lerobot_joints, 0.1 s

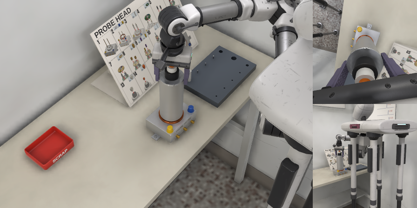R joints 59 101 -72 127 -71 97 -54, 600 43 220, 0 0 -100, 82 58 0, 77. Torso joints 688. Base. Camera -97 766 1258, 48 -45 -76, -70 -72 -1
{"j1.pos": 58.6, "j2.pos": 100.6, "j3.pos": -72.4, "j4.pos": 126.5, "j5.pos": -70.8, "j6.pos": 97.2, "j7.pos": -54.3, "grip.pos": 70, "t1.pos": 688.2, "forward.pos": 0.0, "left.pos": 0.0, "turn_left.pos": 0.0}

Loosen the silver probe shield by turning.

{"j1.pos": 58.5, "j2.pos": 100.3, "j3.pos": -72.4, "j4.pos": 126.5, "j5.pos": -71.5, "j6.pos": 97.5, "j7.pos": -84.3, "grip.pos": 63, "t1.pos": 687.3, "forward.pos": 0.1, "left.pos": 0.0, "turn_left.pos": 0.0}
